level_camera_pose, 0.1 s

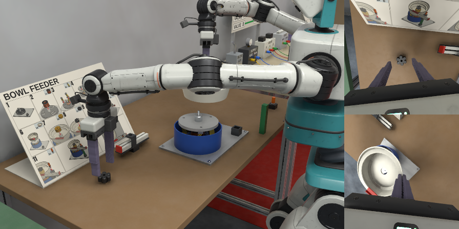R 126 431 1373, -1 97 -25, 6 25 97, 2. L -204 583 985, 0 100 0, 35 0 94, 70. Base. Camera 640, 0 39 92, 100 0 0
R531608593499597475506525597002 L449646496500600500535500594070 B500500500

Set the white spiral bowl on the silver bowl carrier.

R527609582498597474506526596000
